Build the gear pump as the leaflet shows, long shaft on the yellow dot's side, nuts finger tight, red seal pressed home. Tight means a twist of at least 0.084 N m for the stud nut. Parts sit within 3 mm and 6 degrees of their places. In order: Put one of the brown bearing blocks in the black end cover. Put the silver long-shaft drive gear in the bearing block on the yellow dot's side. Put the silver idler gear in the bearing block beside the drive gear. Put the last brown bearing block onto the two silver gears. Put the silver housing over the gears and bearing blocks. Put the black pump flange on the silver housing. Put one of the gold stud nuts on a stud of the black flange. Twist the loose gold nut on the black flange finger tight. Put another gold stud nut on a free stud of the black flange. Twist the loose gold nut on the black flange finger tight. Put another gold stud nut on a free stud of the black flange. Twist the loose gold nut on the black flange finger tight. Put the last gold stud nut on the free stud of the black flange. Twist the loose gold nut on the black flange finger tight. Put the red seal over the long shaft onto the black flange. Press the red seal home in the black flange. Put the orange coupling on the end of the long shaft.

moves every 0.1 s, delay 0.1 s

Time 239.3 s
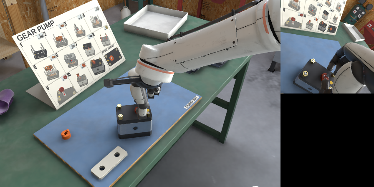C540 R499645409498600497485503599012t525542654i525591657m509561605r486557594l469555584e576526320

Rt500502500i500496500
hold
Rt500502500i500498500
Rt500499500
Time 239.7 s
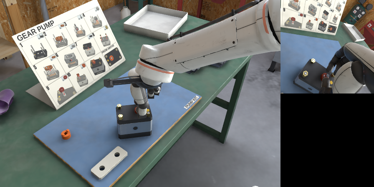C540 R499645409498600497485503599007t525546654i525586657m509561605r486557594l469555584e576526320

Rt500501499i501496498m500500498r500500498l501501499
Rt500499500i500499500m500501500r499500500l501500500
Rt500502500i500498500m500501500r500500499
Rt499502501i499501501m500500502r500500501
Rt500502500i500499499m500500501
R501501499t500501500i500501500
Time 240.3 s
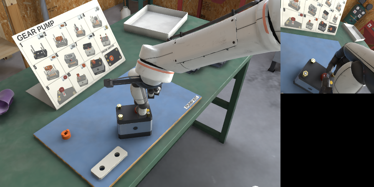C540 R499645409498600497485503599004t524548654i525585656m509561605r486557594l470555584e576526320

R501503499
R501505500
R500506500
R501506500
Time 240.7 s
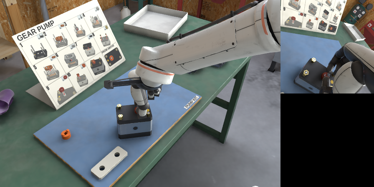C540 R499647409498600497485503599004t525548654i526586657m509562605r486557594l470555584e575526320

R501505499
R501504499t500500501
hold
R501503500t500498502
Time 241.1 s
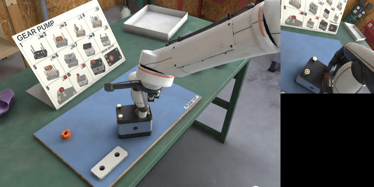C540 R499648408498600497485503599004t524549653i525586657m509562605r486557594l470555584e574526321

Rt500501501i500497499m500500498r500500498l500500499
Rt500502500i500496498m500499495r500500496l500500496
R501498500t500500501i500498499m500500497r500500497l501500497
R501489500t500494502i499504499m500499500r499500500l501500500
R492480499t500486503i499511500m500500503r500500503l500500502
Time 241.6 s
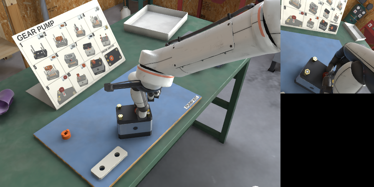C540 R499647408498600497485503599003t524549654i525586656m509561602r486557590l470555581e575526320

R477478497t499485503i498513501m500500503l500500502
R463487494i499509500m500501502l500500502
R453499493500499500500t500497499
R449506493500498500500t500500498i500501500
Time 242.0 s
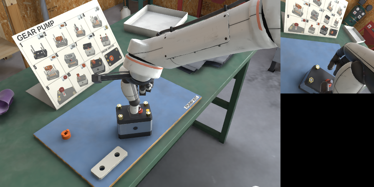C540 R488640407498600497485502599026t523533657i524599656m509562605r486557593l470555584e569528323

R449509493500498500500
R451508493500498501500
R451507493500498501500
R449507493501498501500
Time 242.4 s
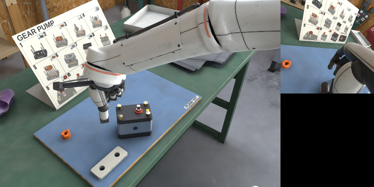C540 R462645404499600497482503598026t523534655i524599656m509562605r486557593l470555585e553533329

R449508493
R453512493500498502500
R462517495
R476521497
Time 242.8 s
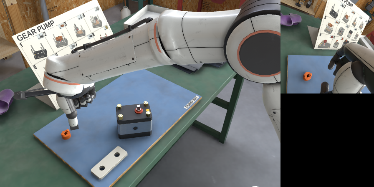C540 R444649401500600497480503598026t523534655i524599656m509562605r486557593l470555585e538542332

R489523498
R499518500
R502508501
hold
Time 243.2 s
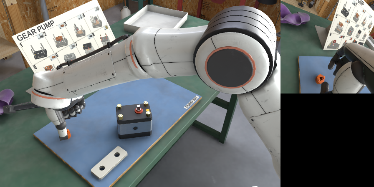C540 R438658400499600497480503598026t523534655i524599656m509562605r486557593l470555585e534545333

hold
R502499500
hold
hold
hold
